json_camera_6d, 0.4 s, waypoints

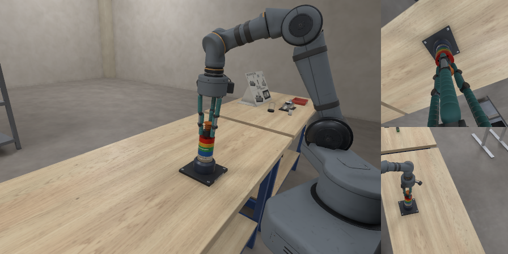R 63 15 772, -7 93 37, -37 32 -87, 34. Base. Camera 1323, 7 -93 -36
{"arm": {"position": [0.063, 0.015, 0.772], "rotation": [0.926, 0.194, -0.324, -0.372, 0.319, -0.872], "gripper": 0.034}, "base": [0.000, 0.000, 0.000]}

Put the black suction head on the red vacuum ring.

{"arm": {"position": [0.063, 0.015, 0.772], "rotation": [0.929, 0.191, -0.317, -0.364, 0.320, -0.874], "gripper": 0.045}, "base": [0.000, 0.000, 0.000]}
